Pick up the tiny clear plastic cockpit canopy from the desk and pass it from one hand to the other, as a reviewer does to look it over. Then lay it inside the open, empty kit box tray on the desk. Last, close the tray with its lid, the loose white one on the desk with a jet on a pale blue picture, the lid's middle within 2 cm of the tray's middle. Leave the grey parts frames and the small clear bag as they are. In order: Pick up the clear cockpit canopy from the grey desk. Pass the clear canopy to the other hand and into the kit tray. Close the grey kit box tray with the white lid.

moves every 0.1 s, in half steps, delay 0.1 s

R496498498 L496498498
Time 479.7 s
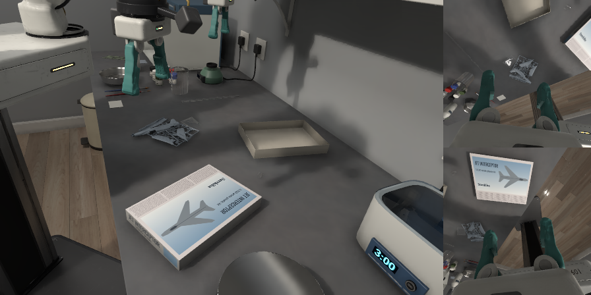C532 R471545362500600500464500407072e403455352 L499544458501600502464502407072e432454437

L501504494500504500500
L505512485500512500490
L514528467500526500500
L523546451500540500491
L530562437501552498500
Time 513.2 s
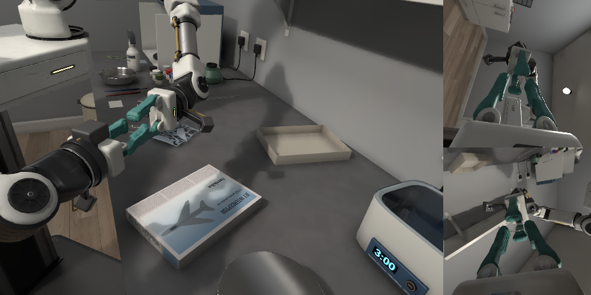C532 R466562357537501593407504537026e386522278 L466563356464502407497400499021e464513462

hold
hold
L498500499500500500492
hold
hold
hold
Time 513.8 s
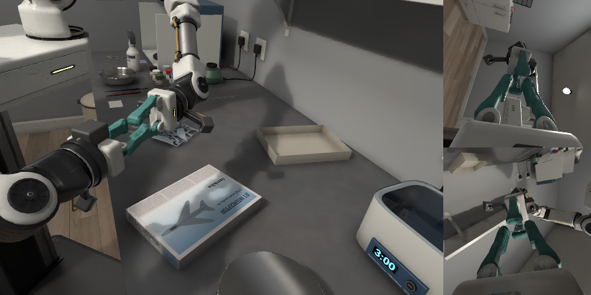C532 R466562357537501593407504537026e386522278 L466563356464502407497400499015e464513462

L497498501500500500495
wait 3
R499498502500500500515
R499498502500500500509
hold
hold
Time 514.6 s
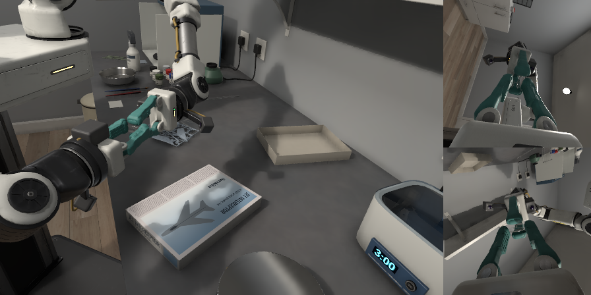C532 R466562357537501593407503537029e386522278 L466563356464502407497400499015e464513462

hold
hold
R496498494 L501498507501498498500
R490498483 L506498520505498498500e486500522
R487500470496498494500 L522502540513496495500
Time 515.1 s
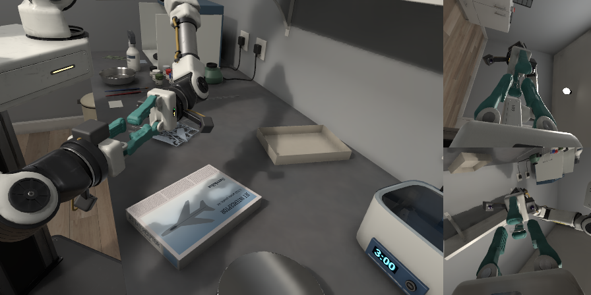C532 R466562357537501593407503537035e386522278 L466563356464503407497400498015e464513462

R485504465490494487500 L543512558525492493500
R489510471480488472500 L562520568535486489500
R496516485469484456500 L576528572544484489500
R502518496460480446500 L584530573549482487500
R504520502457478442500 L587532575551482487500
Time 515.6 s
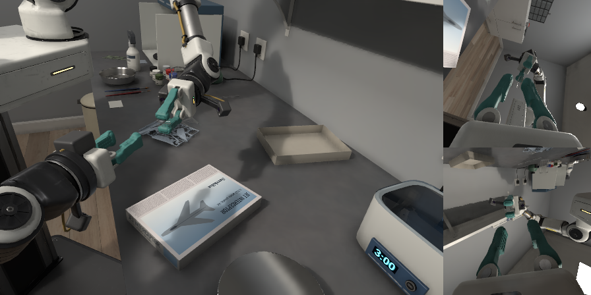C532 R464564350532506595407524530035e385520278 L477567370473525407492403476015e459501467

R504520502456476440500 L589534576552480486500
R504520500456478440500 L591534577552480486500
R504518500456478440500 L590532578550482485500
R504518500456478442500 L589530582549482487500
R506520501456478442500 L588532584549482487500
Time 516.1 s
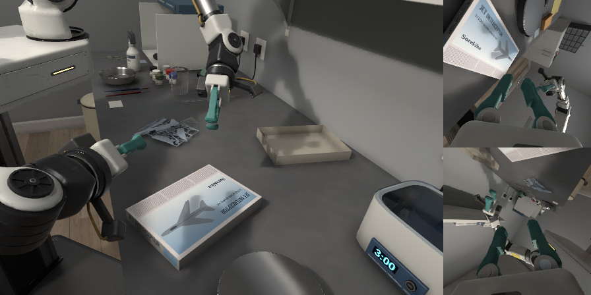C532 R465569350523528593429571496035e389516279 L499575388491563423489423438015e458486459

R507520499456478442500e502486501 L585536585548482486500
R507520499456478440500 L585540585545482487500
R506520496456478440500 L586540583545484487500
R508518497456478440500 L588540584544484489500
R508518497456480442500 L583540584542484488500
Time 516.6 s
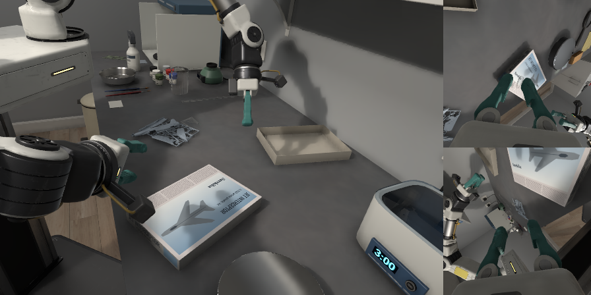C532 R467574350525549583476586456035e390513279 L521584409508587451493452413015e461484448

R507518499456480442500 L583542586542484488500
R507518499456478442500 L583542584542484488500
R509516500456478442500 L581540581542486488500
R509516500456478440500 L576538576540486487500
R509518500457478442504 L565532567535488489500
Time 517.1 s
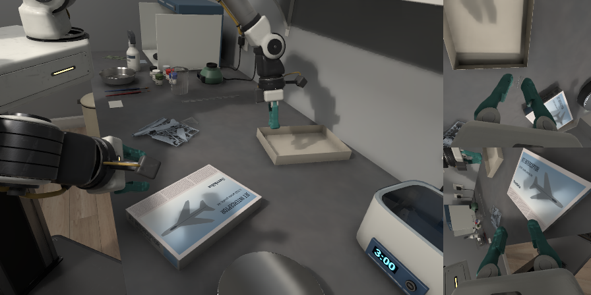C532 R469579350539562568525564427035e391507280 L541595429520597484502484401015e469495438

R509518500458478445500 L547522547526492491500
R514518502457476453500 L526512526516496494500
R518520508455474463500 L511504509
R527522514455470478506 L501500503
R534524521454466495500
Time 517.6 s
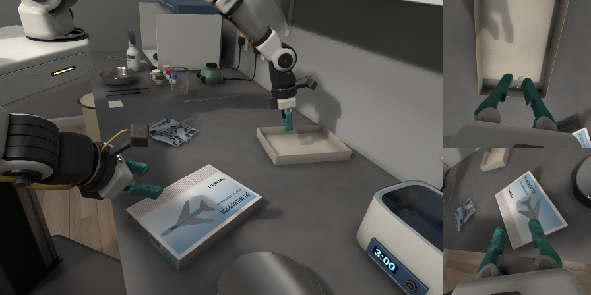C532 R473584350554564555560516422039e400498286 L552600439526597504508502400015e472506432

R541528526453464512509
R545530532449464526500
R547530533448464534508
R548530534449466537500
R542526529457472534503
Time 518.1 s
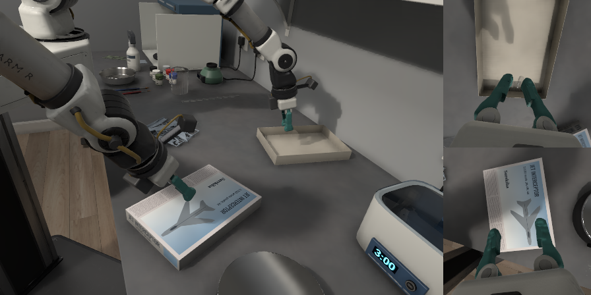C532 R483592357531587539582497442062e422490307 L552600439526596504508502400015e472506432

R529518519467480527500
R514508508479488517500
hold
hold
hold
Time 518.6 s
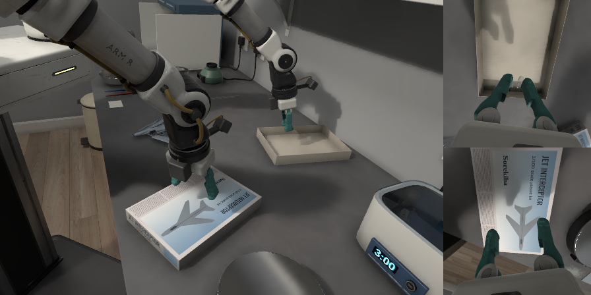C532 R490596361508598520590501457065e433497320 L552600439526597504508502400015e472506432

L498498499
hold
hold
R498498499
L496496498
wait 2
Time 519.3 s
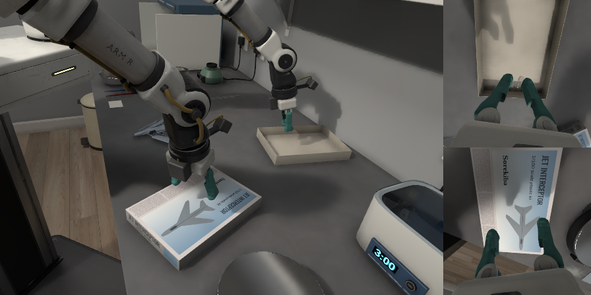C532 R490596361508598520590501457065e433496320 L552600439526596504508502400015e472506432

hold
L498504499
L498514499
L498530499
L498546499
L496556498
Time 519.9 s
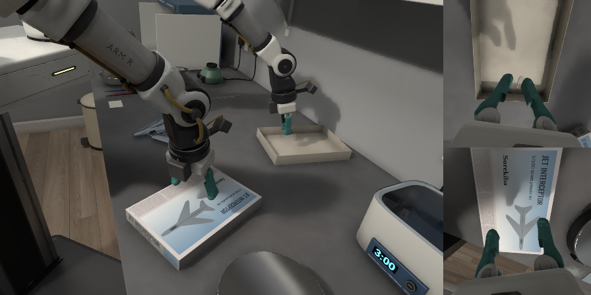C532 R490596361508598520590501456065e433497320 L552604439526597504508502400015e473509432

L496556498
L496542498
L497526501
L497512501
L498508499
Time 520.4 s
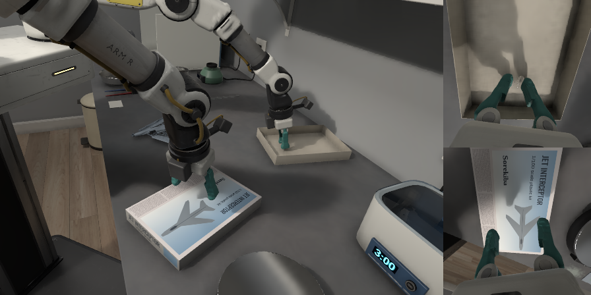C532 R490596361508598520590501456065e433496320 L552615439526597504508502400015e474519432

hold
L496498498500500500514
L496496500500500500508
hold
hold
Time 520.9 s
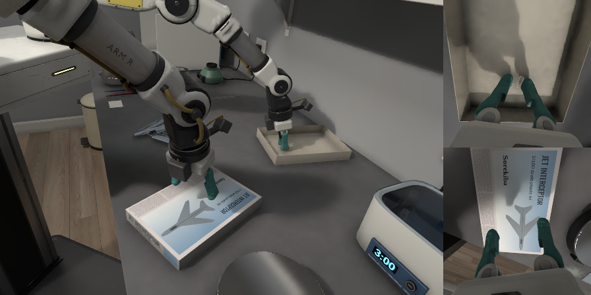C532 R490596361508598520590501456065e433497320 L552616439526597504508502400015e473521433

L496498498
hold
L496498498500500500509
hold
hold
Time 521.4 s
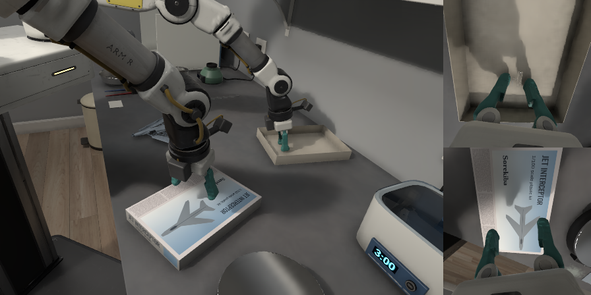C532 R490596361508598520590501456065e433497320 L552616439526597504508502400024e473521433

hold
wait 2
L498480499
L496462498500500500504
L493434497
L486418496500500500511
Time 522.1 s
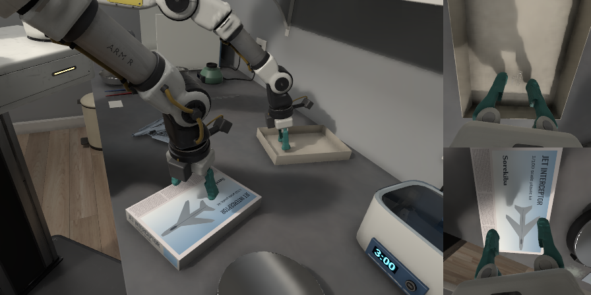C532 R491596361508598520590501457065e433497320 L552614439526597504508502400032e474518433

L480414496
L478428495
L482456497
R498498499498500499500
hold
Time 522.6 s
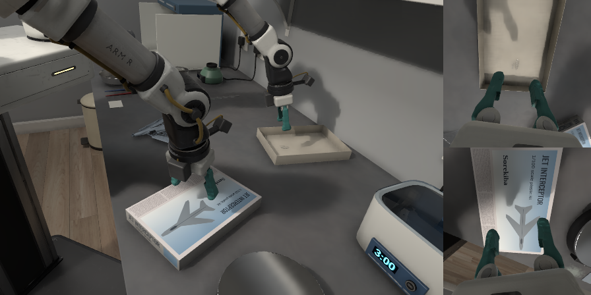C532 R490596361508598520590501457065e433497320 L549597439526596504508502400043e471500432

hold
hold
R496510498 L487494499496498498500
R496522498 L475492498489496495503
R496544498 L452486499478492490500
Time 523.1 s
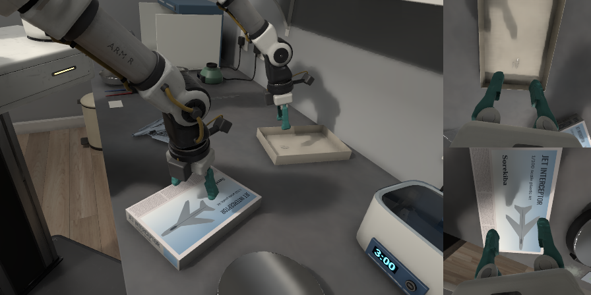C532 R490597361508598519590501456065e433497321 L548597439526597503508501400043e471499432

R495558496 L433484499469488486505
R494554498 L418480497463488484500
R494538498 L413480495459488484507
R496522498 L414478493459488484500
R497514497 L416480492459488484500
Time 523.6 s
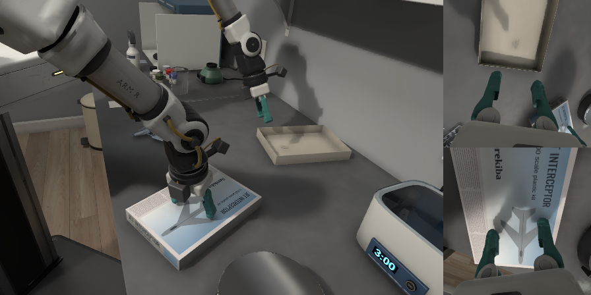C532 R490608361508598519590501457065e436504322 L533593438537591483516476404050e462486451

R499506497 L418482488461488485500
L419486485461488485503
R499504502500504500500 L422488479465490485500
R501504507500510500500 L423492477467492486500
R503504519500522500500 L424496474471492487500
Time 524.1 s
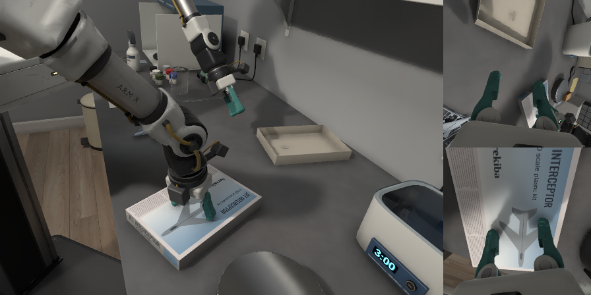C532 R490609361509598519590501456065e436505322 L513590436550577461520446418053e440492481

R505504528500532500500e510498528 L425502472472492488500
R506504537501538498500e512496538 L427506466476492490500
R507504538501540498500e511492546 L431508463478494490500
R507504538500542500500 L430510461479494493500
R507504538500542500500 L429512463479494493500
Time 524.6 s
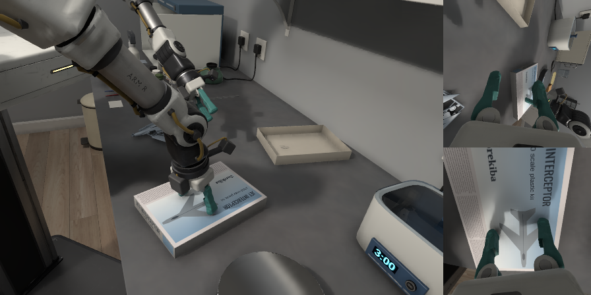C532 R492609368513598516577500436065e438504329 L495591429559563450519429433053e416510495

R507504540501542498500 L427512462480494491500
R507504538501540498500 L432512462482496492500
R505504533501534498500 L444510467485496494500
R503504523500524500500 L460510476490496498500
R502504516500518500500 L469508482492498499500e471514492
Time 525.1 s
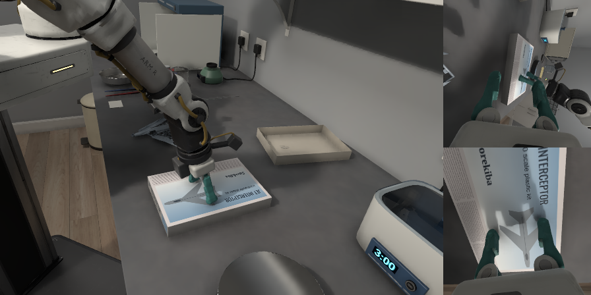C532 R494609377518598511552500415065e440502342 L479594420566551444517418446053e394529494

R502504516500518500500 L471508485494498498500e492498499
R503504519500520500500 L465508485493498497500e502490501
R502504525500526500500 L454508476487498494500e496494500
R502504529500530500500 L446508470485498495500e494498498
R502504525500526500500 L455506474487498494500e500500500
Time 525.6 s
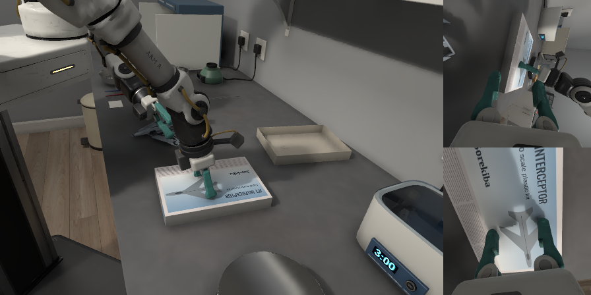C532 R495609382519598508537500407065e440502349 L471596416568545443517414452053e389530493

R500502515500518500500 L471504481491498496500e508502501
R499494506 L485502489e510500502
R498482499501502498490 Le506498502
R498472490502494494493
R496470479503488493475
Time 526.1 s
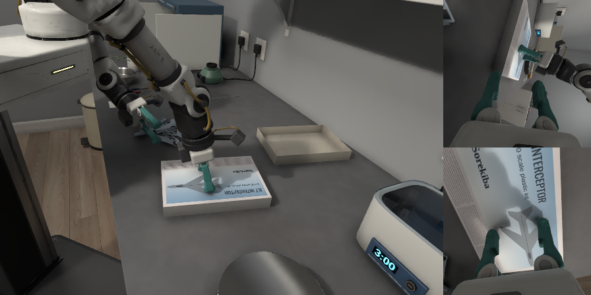C532 R496608385520598506525500403065e439501353 L464597413570539441515410459053e390530493

R491478466507480490500
R489488454508472486461
R487494449509468484500
R487494451507468483471
R487494455507472483500
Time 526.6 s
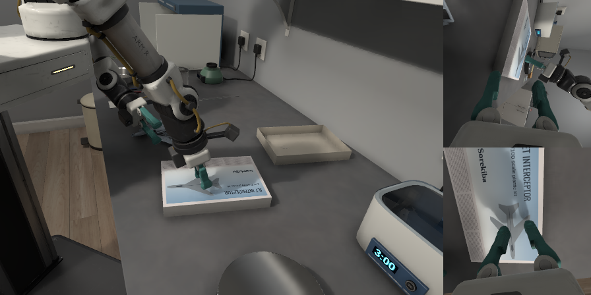C532 R494604377528595515542502409021e437494344 L464597412570539440515410459053e390530493

R487494460506474485493
R489496469507480490500
R493496482505488493500
hold
hold
